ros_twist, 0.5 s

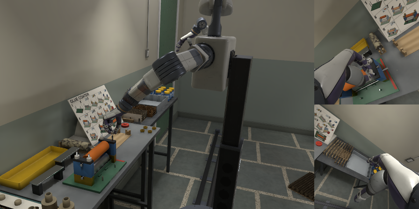R 340 -423 515, 0 0 -100, 100 0 0, 96, tips 15 -12 123, 21 106 124, 4 106 125, -13 107 122, -28 104 102. L 417 418 183, 2 1 -100, -99 -13 -2, 10, tips 15 -34 124, 23 -58 125, 7 -60 125, -10 -43 57, -22 -42 51. Base. Camera -241 1412 701, 37 -88 -30, -91 -40 4

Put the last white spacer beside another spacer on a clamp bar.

right_twist: {linear: {x: 0.000, y: 0.000, z: 0.000}, angular: {x: 0.00, y: 0.00, z: 0.00}}
right_gripper: {position: 0.096}
right_thumb: {thumb_x: 0.000, thumb_y: 0.000, thumb_z: 0.000}
right_index: {index_x: 0.000, index_y: 0.000, index_z: 0.000}
right_middle: {middle_x: 0.000, middle_y: 0.000, middle_z: 0.000}
right_ring: {ring_x: 0.000, ring_y: 0.000, ring_z: 0.000}
right_little: {little_x: 0.000, little_y: 0.000, little_z: 0.000}
left_twist: {linear: {x: -0.001, y: 0.003, z: -0.015}, angular: {x: 0.00, y: 0.00, z: 0.00}}
left_gripper: {position: 0.000}
left_thumb: {thumb_x: 0.002, thumb_y: -0.002, thumb_z: -0.001}
left_index: {index_x: 0.001, index_y: -0.003, index_z: 0.002}
left_middle: {middle_x: 0.000, middle_y: 0.000, middle_z: 0.000}
left_ring: {ring_x: 0.000, ring_y: 0.002, ring_z: 0.002}
left_little: {little_x: 0.000, little_y: 0.000, little_z: 0.000}
cmd_vel: {linear: {x: 0.000, y: 0.000}, angular: {z: 0.000}}
